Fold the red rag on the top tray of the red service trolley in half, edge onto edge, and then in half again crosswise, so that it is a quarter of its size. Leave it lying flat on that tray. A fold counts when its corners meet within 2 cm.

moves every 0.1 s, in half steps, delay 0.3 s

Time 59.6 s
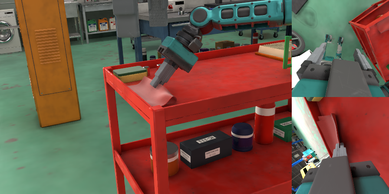C519 R504560451437575478571566524002e606513435 L501511362500600500540500592094e490466290

R537500526
R537502526501500496500
R535500528
R534500532503500496500
R532500531
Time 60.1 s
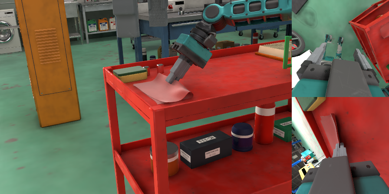C519 R515561458439576479572564525002e612509435 L501511362500600500540500592094e490466290

R530500533500500498500
R527500528
R520502522500500498500
R512502513
R503500505
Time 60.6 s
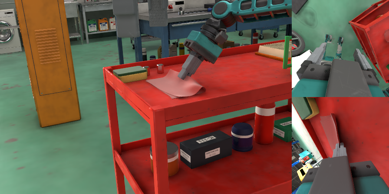C519 R524561467441578479574562525002e615507435 L501511362500600500540500592094e490466290

hold
hold
R498498500500500500528
R498494500
R500492500
R500490500
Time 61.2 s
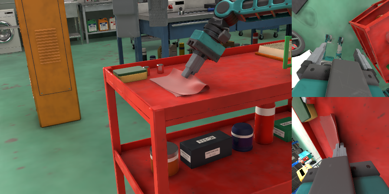C519 R526561469442579480575562526002e616506435 L501511362500600500540500592094e490466290

R500492500
R502490500
R511470504
R517448506500502500500
R509454504497512495500
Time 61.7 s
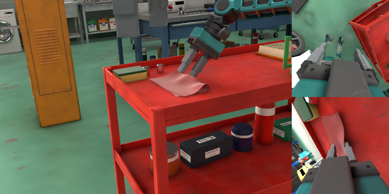C519 R526559469442579480575562526030e616506435 L501511362500600500540500592094e490466290

R496474501494522491540
R492488500495528487540
R494494499493530486540
R496496499493532486540
R496496501493532486538
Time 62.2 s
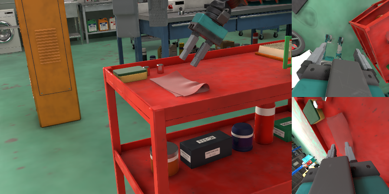C519 R528549470444581484580558515033e618502435 L501511362500600500540500592094e490466290

R494496501493532484500
R494496501493534484500
R494498499493534486500
R495498497493532486500
R492496498493532486500
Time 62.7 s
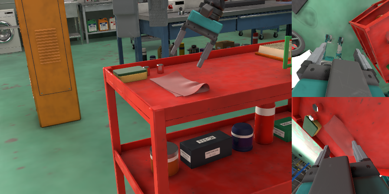C519 R527548470453588495587546485078e616503435 L501511362500600500540500592094e490466290

R490498498493532486500e477504503
R493498496493532484500
R493496496495534485500
R491498496493534486500
R493498496493532486500
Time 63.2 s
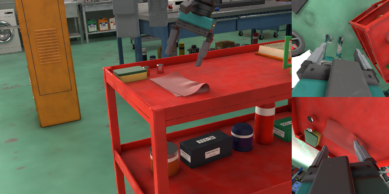C519 R525547470465594502583532455084e610505436 L501510362500600500540500592094e490466290

R493496496493532484500
R493496496493532484500
R491496496495532487500
R491496494495532487500
R493496494493532484500
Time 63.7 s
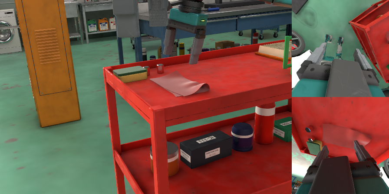C519 R522546469480598504568517428084e601507437 L501511362500600500540500592094e490466290

R493498494493532484500
R491496494493532486500
R491496494494530489500
R495498497498518491500
hold
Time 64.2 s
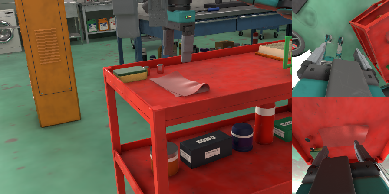C519 R520545467495600502543504410084e589508437 L501511362500600500540500592094e490466290

hold
hold
R523510486500500500476
R548520473
R560522467
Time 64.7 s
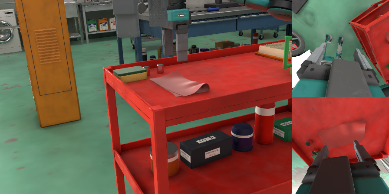C519 R519544466500600500533500406084e584508436 L501511362500600500540500592094e490466290

R558524465
R549526469
R539526477
R523528486
R507528493
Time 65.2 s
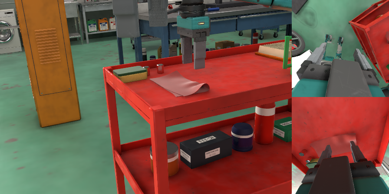C519 R532550459500600501533500406060e600509437 L501511362500600500540500592094e490466290

R499522496
R495516497
R491514496
R490516498
R492516498
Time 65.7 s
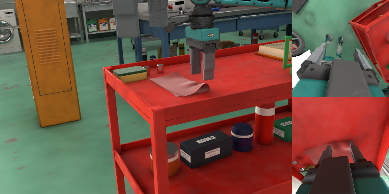C519 R536557456500600500533500406060e607508436 L501511362500600500540500592094e490466290

R495516497e496498501
R495514497
R494512499
R496510499
hold
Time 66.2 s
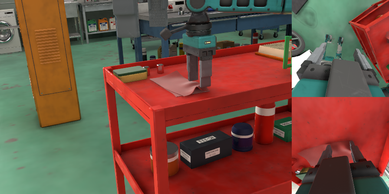C519 R534561455500600500533500406060e605509436 L501511362500600500540500592094e490466290

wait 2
R500502500
R500506500
R500508500
R500508500
R500510500
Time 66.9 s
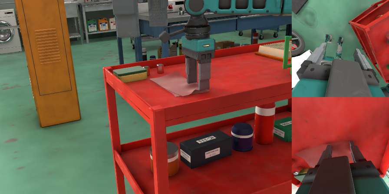C519 R533563455500600500533500406060e605510436 L501511362500600500540500592094e490466290

hold
R500510500
hold
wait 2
R498478502
R493454505
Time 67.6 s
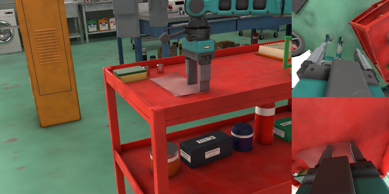C519 R533564455500600500533500406060e605510436 L501511362500600500540500592094e490466290

R476442516
R464444525
R459456530
R461470531
R466478526
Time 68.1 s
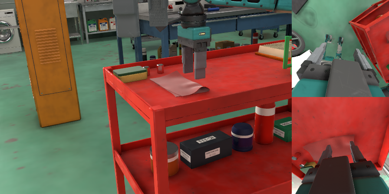C519 R530554458500600500533500406060e601509437 L501510362500600500540500592094e490466290

R476486519
R487492512
hold
hold
hold
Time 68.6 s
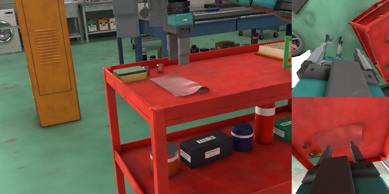C519 R521547464500600500533499406060e587509436 L501511362500600500540500592094e490466290

R502528500500498500528
R502554502500494500500
R502560502500494500500
R502554500500496500500
R502542500
R500530500
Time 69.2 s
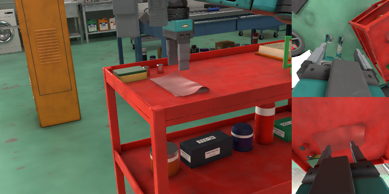C519 R521553465500600500535500406067e587511436 L501511362500600500540500592094e490466290

R500516500
R500506500
hold
hold
hold
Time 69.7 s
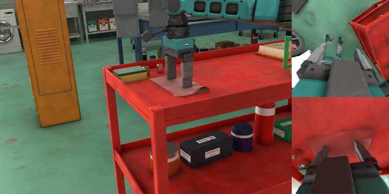C519 R521563465500600500537500407088e588514435 L501511362500600500540500592094e490466290

R500504500
R500510500
R500514500
R500518500
R500520500
R500522500
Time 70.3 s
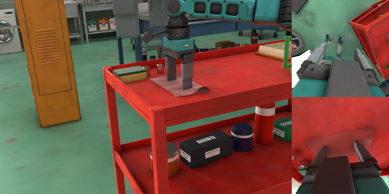C519 R521564465500600500537500407088e588515435 L501510362500600500540500592094e490466290

hold
R500524500500500498490
R500524500500500498490
R500524500500500498490
R500524500500500498490
R502524500500500498490
R502524500500500498490
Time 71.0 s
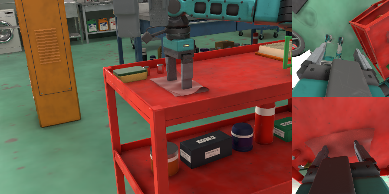C519 R521564465499600500537500407080e588515435 L501510362500600500540500592094e490466290

R502524500500500498490
R502524500500500498490
R502524500500500498490
R502524500500500498490
R502524500500500498490
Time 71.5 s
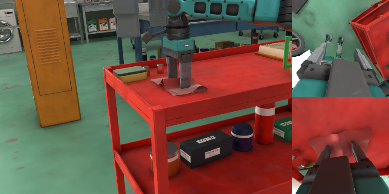C519 R521564465499600500536500407069e588515435 L501510362500600500540500592094e490466290

R502524500500500498490
R502524500500500498490
R502524500500500498490
R502524500500500498490
R504524501500500498490
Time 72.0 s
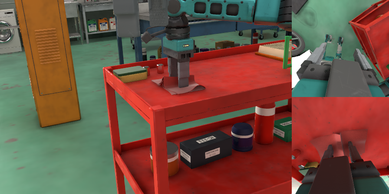C519 R521564465499600500536501407048e588515435 L501510362500600500540500592094e490466290

hold
hold
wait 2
R502498502
R502494500500498498490
R500496500500500500490
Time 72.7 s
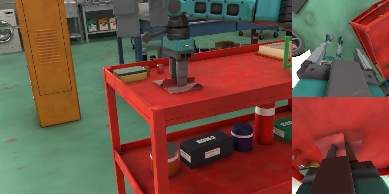C519 R521564465499600500536501407032e588515435 L501510362500600500540500592094e490466290

R502498498500500500490
R500500500500500500490
R500502500500500498491
R500502500500500500494
R500500500500500500495
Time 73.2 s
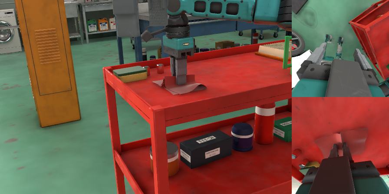C519 R521563465500600500537500407018e588515435 L501510362500600500540500592094e490466290

hold
hold
hold
hold
hold
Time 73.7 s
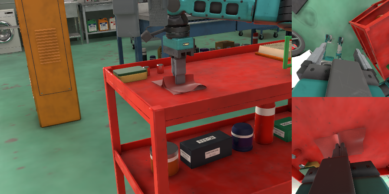C519 R521563465500600500537500407005e588514435 L501510362500600500540500592094e490466290

R500496500
R500482500504500501500
R500468500509500504500
R500456502517498506500
R499452504523498509500
R497454505526500512500
R496462509530500512500
R492470517530500512500
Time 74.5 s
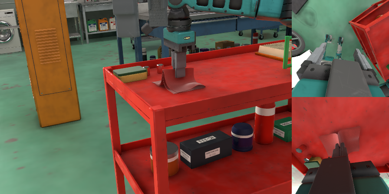C519 R521556465498600508537508408005e591513436 L501510362500600500540500592094e490466290

R489476524530500512500
R488480530530500512500
R488484530527500510500
R492492519515500505500
hold
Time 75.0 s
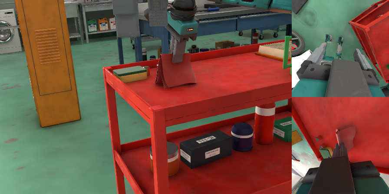C519 R520546469487593535535537414005e598510437 L501511362500600500540500592094e490466290

hold
hold
hold
hold
hold
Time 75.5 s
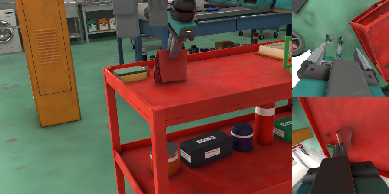C519 R518544473483587546533549419005e599510437 L501511362500600500540500592094e490466290

hold
hold
hold
hold
hold
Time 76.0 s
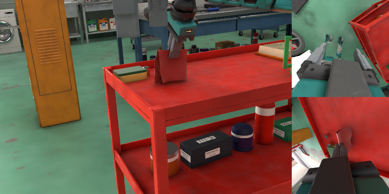C519 R518544473483587546533549419005e599510437 L501511362500600500540500592094e490466290

hold
hold
hold
hold
hold
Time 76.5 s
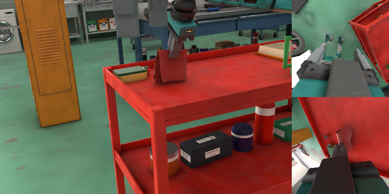C519 R518544473483587546533549419005e599510437 L501511362500600500540500592094e490466290

hold
hold
hold
hold
R500500498
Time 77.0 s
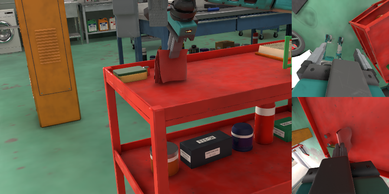C519 R518544473483587546533549419005e599510437 L501511362500600500540500592094e490466290

R507504485505500503500
R512510474509500504500
R513512468511500504500
R513512468511500504500
R512514470511500504500
R512516472511500504500
R512514474509500504500
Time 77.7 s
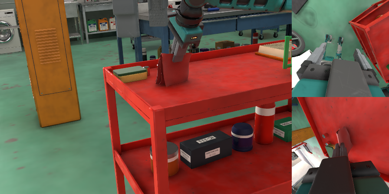C519 R520546467480583552531556423005e604509437 L501511362500600500540500592094e490466290

R508512479507500504500
R504508489
hold
hold
hold
